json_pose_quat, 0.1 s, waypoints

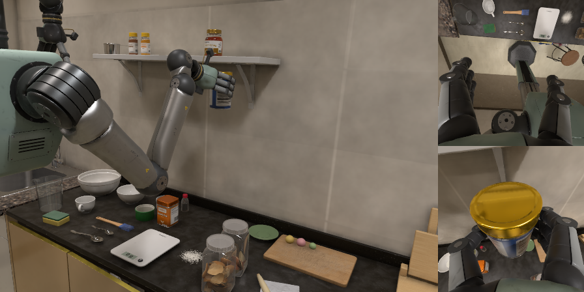R 674 -240 1418, 94 -6 -34, -7 -100 0, 69, tips 0 -46 145, 23 39 146, 0 40 147, -23 41 147. L 351 237 1463, 0 0 -100, 0 -100 0, 126, tips 0 76 145, 23 -74 147, 0 -74 147, -23 -74 147. Camera -332 -863 1488, 83 51 -23, 53 -85 4
{"right": {"position": [0.674, -0.240, 1.418], "rotation": [0.017, 0.819, -0.028, 0.573], "gripper": 0.069, "thumb": [0.000, -0.046, 0.145], "index": [0.023, 0.039, 0.146], "middle": [0.000, 0.040, 0.147], "ring": [-0.023, 0.041, 0.147]}, "left": {"position": [0.351, 0.237, 1.463], "rotation": [0.000, 1.000, 0.000, -0.001], "gripper": 0.126, "thumb": [0.000, 0.076, 0.145], "index": [0.023, -0.074, 0.147], "middle": [0.000, -0.074, 0.147], "ring": [-0.023, -0.074, 0.147]}}

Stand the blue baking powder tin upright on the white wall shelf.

{"right": {"position": [0.674, -0.240, 1.478], "rotation": [0.029, 0.818, -0.044, 0.573], "gripper": 0.054, "thumb": [0.000, -0.019, 0.140], "index": [0.023, 0.024, 0.144], "middle": [0.000, 0.023, 0.144], "ring": [-0.023, 0.021, 0.144]}, "left": {"position": [0.351, 0.236, 1.463]}}
